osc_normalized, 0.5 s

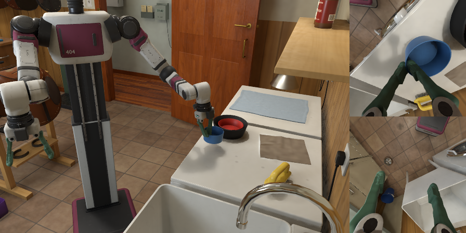R 563 -213 1090, 0 0 -100, 0 100 0, 100. L 386 486 943, 15 11 -98, -34 94 6, 1. Camera 1388 -48 1594, -84 31 -45, 35 94 1

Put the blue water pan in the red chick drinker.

[0.000, 0.001, 0.000, 0.000, 0.000, 0.001, -1.00, -0.391, 0.600, 0.169, 0.000, 0.000, 0.001, 1.00]
